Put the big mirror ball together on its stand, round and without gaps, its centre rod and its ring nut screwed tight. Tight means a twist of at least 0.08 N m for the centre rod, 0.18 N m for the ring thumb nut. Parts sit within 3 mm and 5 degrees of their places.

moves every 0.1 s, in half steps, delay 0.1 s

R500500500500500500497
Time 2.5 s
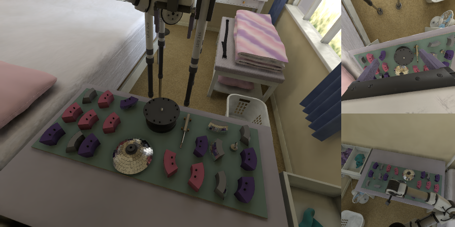C550 R505566402500600500597500474110e423532432

R489508496500504500500
R474520490500510500491
R454534481500518500500
R441546475500524500494e474514565
R431554475500526500500e475506579
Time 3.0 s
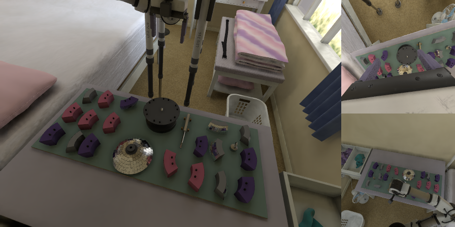C550 R499571399500600500594500466096e421535435

R427556476500528500494e477516571
R431556473498528500500e478532552
R432562471498528500495
R436560470500528500500
R436554470500528500494
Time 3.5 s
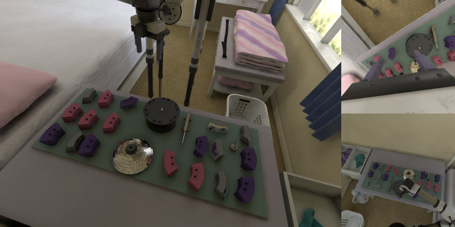C550 R482586392501600500583500445084e415541451

R436550470500528502500
R436550470498528502494
R434550470498528502500
R435548472498526500500
R443540477500522500500
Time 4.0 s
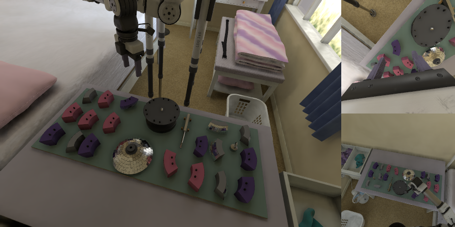C550 R465599385500600500567500426072e413548457

R459530485500518500500
R476518492
R489508496498504500503
hold
R500500500
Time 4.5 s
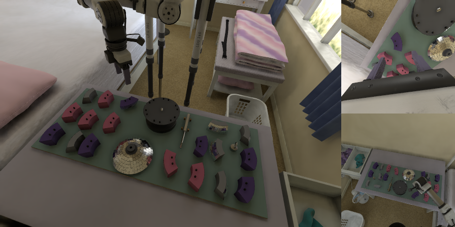C550 R458605382500600500559500419072e412552460

hold
R500500500500500500495
hold
hold
hold
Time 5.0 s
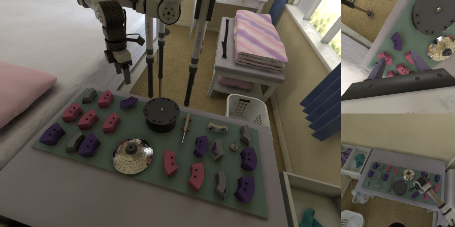C550 R458605382500600500559499419070e412552460

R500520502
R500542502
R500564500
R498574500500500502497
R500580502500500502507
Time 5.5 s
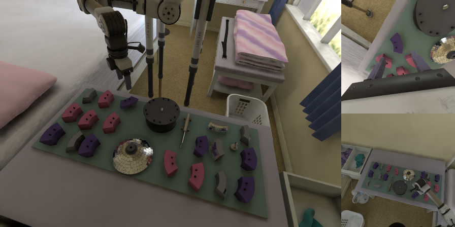C550 R458614382500600500559500419070e412556460

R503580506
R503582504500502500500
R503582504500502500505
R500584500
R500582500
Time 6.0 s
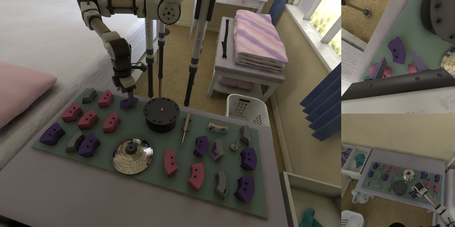C550 R458634383500600500558501419067e411565459

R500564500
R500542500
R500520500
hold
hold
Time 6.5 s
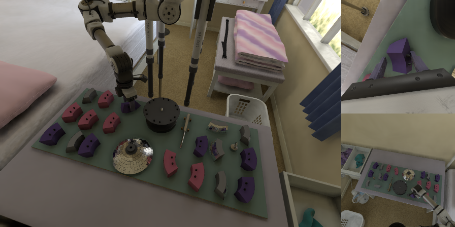C550 R458647383500600500558500419064e412572458

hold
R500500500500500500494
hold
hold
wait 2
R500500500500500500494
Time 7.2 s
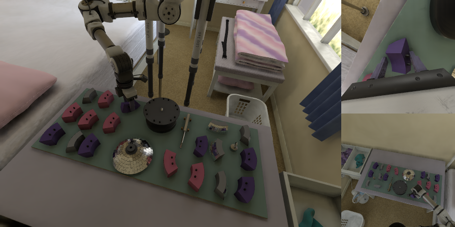C550 R458647383500600500558500419058e412572459

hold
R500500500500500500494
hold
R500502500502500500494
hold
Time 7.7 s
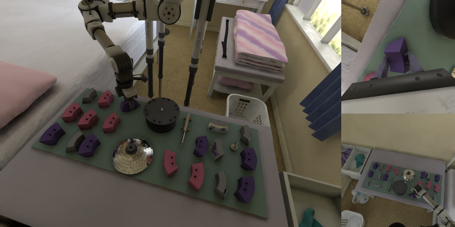C550 R458646383500600500558500419049e412572459

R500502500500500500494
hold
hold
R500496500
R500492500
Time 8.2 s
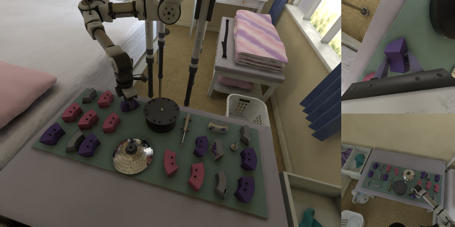C550 R458646383500600500558500419049e412572458

R503492504
R508496509
R508498511e501506506
R508502509
R505504505
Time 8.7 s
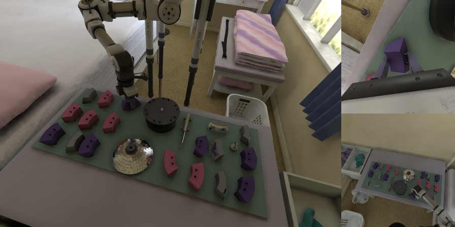C550 R459645384500600500558500419049e412571459

R503508504
R500506502
R500504500500500500524
hold
hold
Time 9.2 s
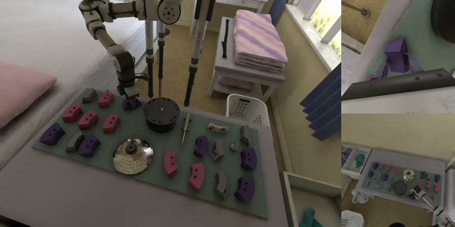C550 R460646385500600500558500419049e412572460

R500502500
hold
hold
hold
hold
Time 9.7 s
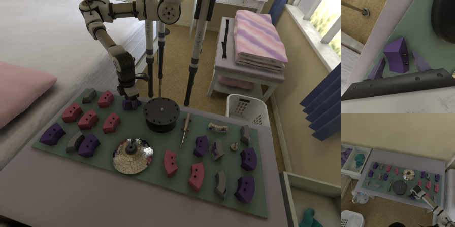C550 R460647385500600500558500419073e412572460

R500486500500500500503
R502472498500500500509
R502456498
R502450500500502500514
R500452498500506500500
R501462496500514500507
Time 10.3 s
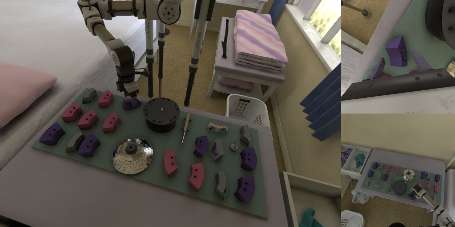C550 R460639385500600500558500419082e411568460

R503476493500524500500
R505488493500532500500
R505496493502536500500e500510490
R505498493500538500505
R505500493500538500500
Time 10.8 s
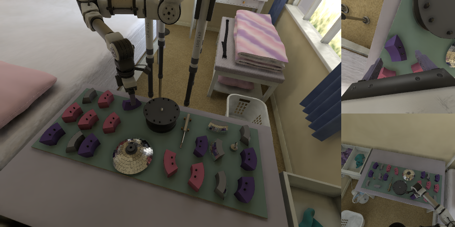C550 R461633383500600500539500408089e411566458

R505500493500536500500
R505498493500536500500
R505498493500538500505
R507500493500538500500
R507502493500536500500
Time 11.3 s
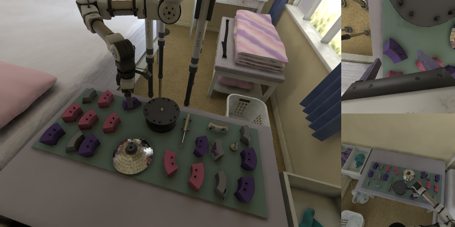C550 R462633381500600500507500400099e412567456

R505500493500536500500
R505500491500538500505
R505500491498538500500
R505500493498536500500
R505498493500536500500
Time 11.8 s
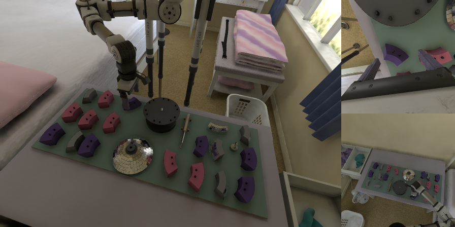C550 R463633379500600500475500403104e412568453

R505498491500536500505
R505502491500538500500e502512489
R505504493500538500500
R505504495503536504500
R504504497507532507500
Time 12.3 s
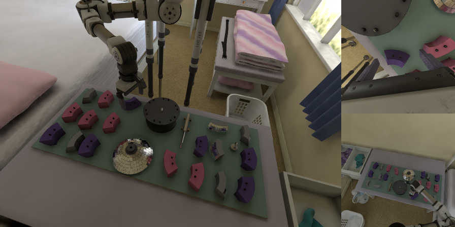C550 R465633378500600500445500417109e412570451

R500508500512530512500
R496510503515528516500
R496510503517528517500
R499510504517528515500
R499508504514522512500
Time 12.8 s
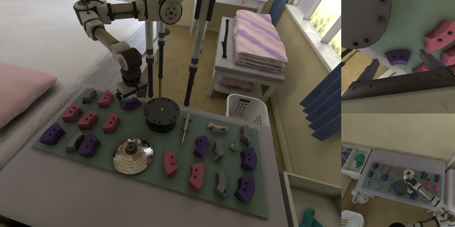C550 R465635378491599511425500434109e414568441

R499506504510514509500
hold
hold
R500500500500500500500
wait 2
R500502500
R498508502
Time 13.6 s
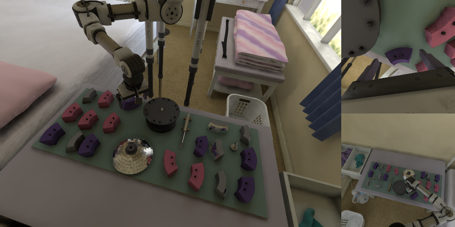C550 R464636378486597520418500443109e416567436

R498512502
R498514502
R498512502
R499512504
R499512504
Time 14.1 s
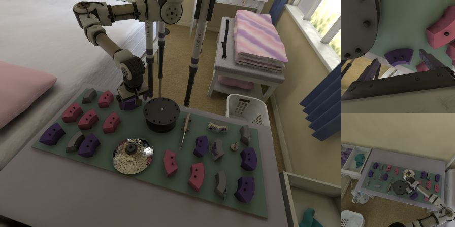C550 R464639379486597520418500443109e415568436

R498512502
R498512502
R498510502
R498510502
R498512500
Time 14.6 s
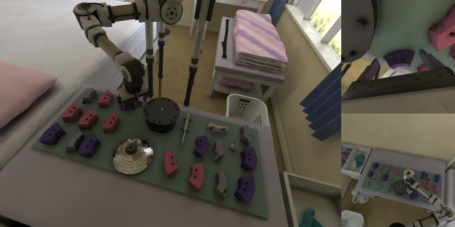C550 R464642380486597520418500443109e415570437

R498512502
R496512503
R496512503
R496512503e501514504
R498512502
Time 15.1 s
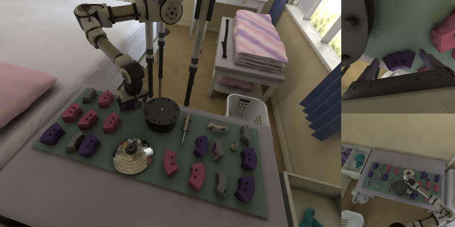C550 R463645380486597520418500443109e415571438

R498512502
R499512504
R497512505
R498510502
hold
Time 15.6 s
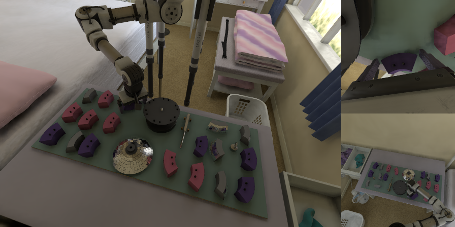C550 R462648381486597520418500443109e415573439

hold
hold
R498500500500500500496
hold
hold
hold
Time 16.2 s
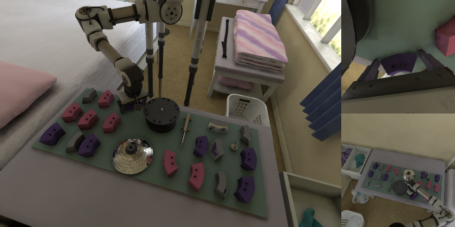C550 R462648381486597520418500443105e415574439

R500500500500500500496
hold
R502500500500500500496
hold
R500500500500500500496
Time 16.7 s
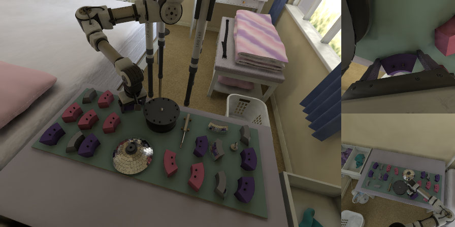C550 R462648381486597520418500443097e415574439

hold
R500500500500500500496
hold
R500500500500500500496
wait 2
R500496500495500495500
R500492500488500490500
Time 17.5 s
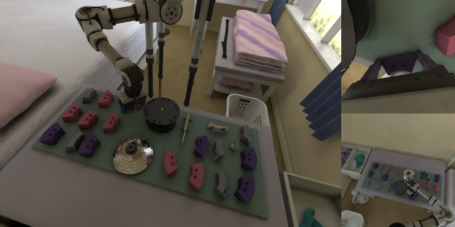C550 R462649381486597520418500443095e415574439

R500490502482500487500
R500490502479500485500
R498490502477500482500
R498490502474498480500
R499490504472498478500
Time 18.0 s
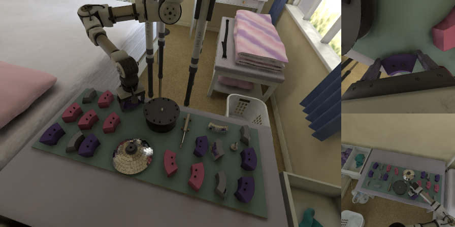C550 R462646381498600505418501443095e413575452

R499490506472498478500
R497490505470500477500
R496490503470500477500
R497490505470500477500
R497490505470498477500
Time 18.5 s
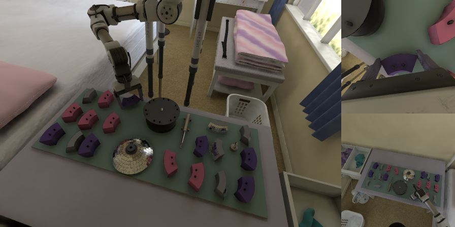C550 R462644382517597480419502442095e414583476

R495490507470498477500e540552595
R495490507470498477500e545552588
R495494507472500478500
R495496505472500480500
R495498505475500482500
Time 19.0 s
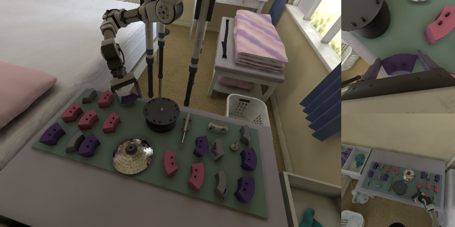C550 R460641384535583457420503440095e424594498

R495496507477498482500
R497498507481498485500
R497500505484500487500
hold
hold
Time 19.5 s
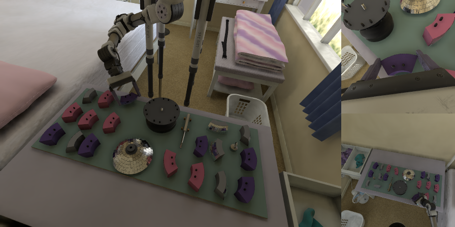C550 R459641385546568442421503439095e434603509

hold
hold
R500502500
hold
R500502502500500500514
R500502502500500500503
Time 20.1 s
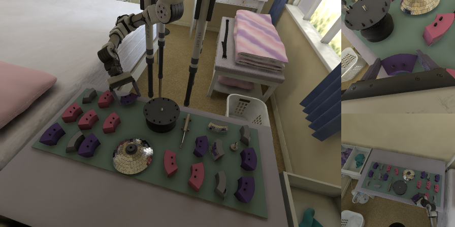C550 R459641385547566442420503439095e435604510

R500500500500500500515
R500500500
hold
hold
hold
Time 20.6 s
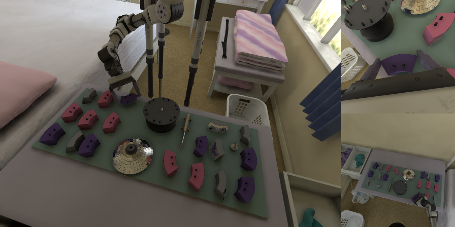C550 R459641386547566441420503440098e436604510

hold
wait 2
R497486505
R494472511
R490456514
R492450513500498502500
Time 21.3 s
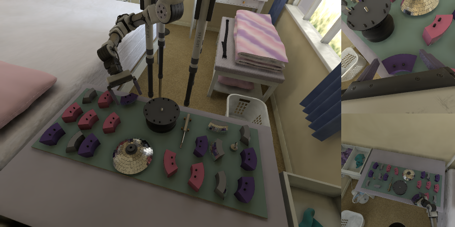C550 R459639386547566441420503440110e435603511

R493462507508494511500e476466492
R498480502516492522500
R500492500521490529500
R500496500521488529500
R500494498521488529500
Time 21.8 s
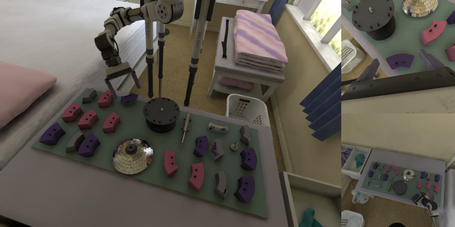C550 R458631388540577450423498436110e428592508

R502494498521488529500
R502496498519490531500
R500500498519488529500
R500500498514480524500
R500500498509472517496
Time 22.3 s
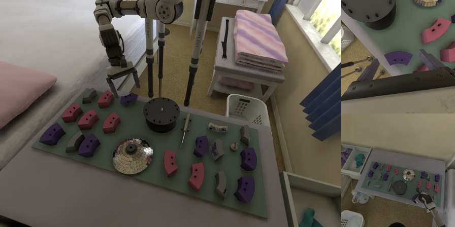C550 R458630388523592468432492427110e417576493

R500500502504468512500
R500502502504464510500
R500504502504464510500
R500504502504464510500
R500504502504464510496
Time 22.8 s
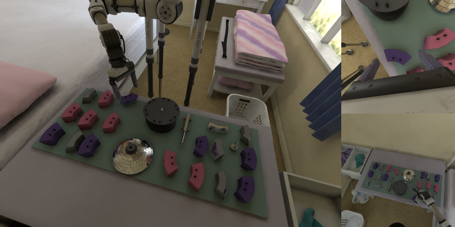C550 R458631388519596479456489411106e414570484

R500504502504464510500e494496479
R498504502504464510496e496494476
R498504502504464510500
R499504504504464510496
R498504502504464510500
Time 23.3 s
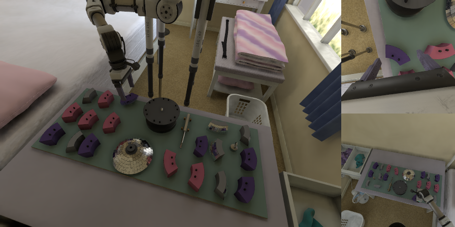C550 R458631389516598488487490401098e413567479

R498504502502464510496
R498506502502464510500
R498506502504464510496
R498504500504464512500
R498504500504464512497
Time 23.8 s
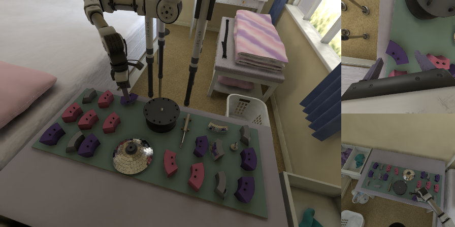C550 R457633389510599494519492402086e412564473

R498502500504464510500
R496502501504464510496
R498504502504466510495
R498504502501474508500e500496488
R498502500501482504500e501502494
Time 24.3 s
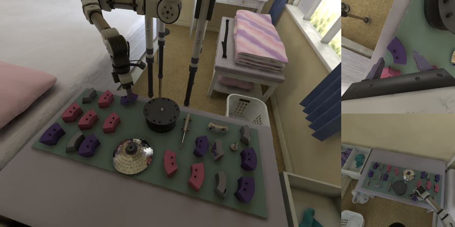C550 R457634389502600499549498413078e411560467

R498500498500490502500
R500500500
hold
hold
hold
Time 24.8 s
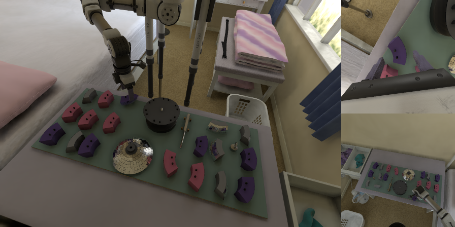C550 R456634390500600500556500417078e411560467

R500506500
R502514500
R502520500
R502524500
R500526500
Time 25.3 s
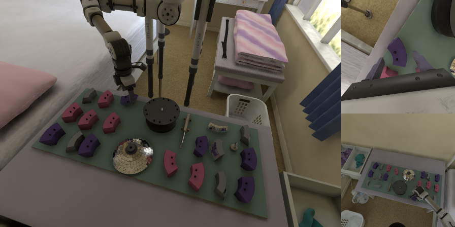C550 R457637390500600500556500417078e411561466

R502526502
R500526500
R500526498
R500526498
R500524498
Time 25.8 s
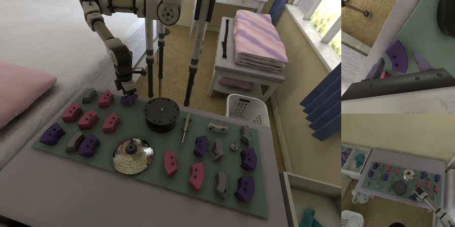C550 R457643389500600500556500417078e411565465

R500520500
R500514498
R500508500
hold
hold
